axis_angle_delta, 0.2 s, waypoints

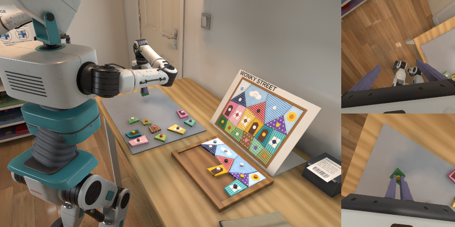R 531 -112 859, 0 0 -100, -33 -94 0, 13. L 333 279 1045, 0 0 -100, 50 -86 0, 128. Base. Camera -556 -724 1451, 79 33 -52, 38 -93 0

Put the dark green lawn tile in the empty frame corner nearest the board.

right position: 0.0 0.0 0.0; rotation: -0.22 0.79 0.58 0.1; gripper: 0.0
left position: 0.0 -0.1 0.0; rotation: 0.59 -0.77 -0.23 0.1
base: 0.0 0.0 -6.6
